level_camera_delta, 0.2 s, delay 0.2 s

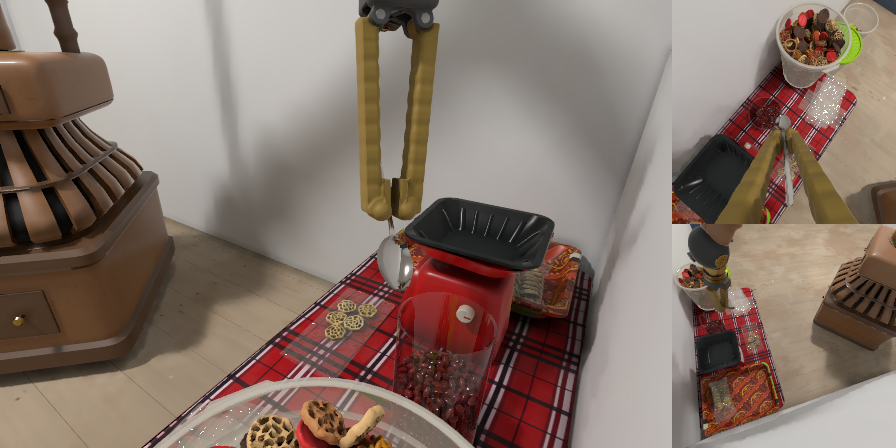R 57 154 379, -2 96 -27, -98 -7 -18, 5. Camera 426, -1 43 90, 100 1 0

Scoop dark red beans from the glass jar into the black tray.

R534488477518484497495
